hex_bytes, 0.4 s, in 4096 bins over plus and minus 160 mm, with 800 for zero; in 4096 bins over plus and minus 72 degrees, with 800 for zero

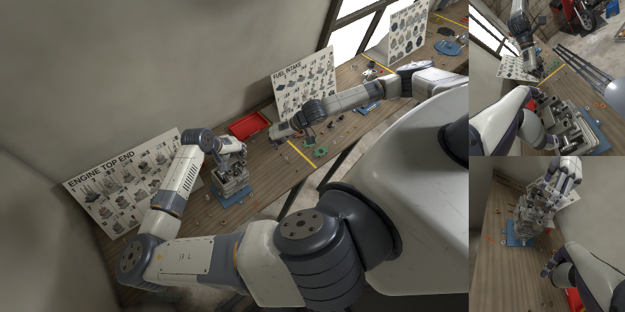R 166 778 539, 0 100 0, -100 0 4, 0, tips 8 53 120, 18 43 121, 6 46 65, -10 43 56, -22 42 51. L -12 712 434, -1 100 1, -81 0 -58, 72, tips 15 -4 124, 23 -91 125, 6 -92 125, -10 -43 56, -22 -42 51. Base. Camera 950, 0 84 54, 100 0 0

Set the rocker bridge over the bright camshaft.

800800800800800800FFF800800800800800800800800800800800800800800800804807876800800800667800800800800800800800800800800800800800800800800800800
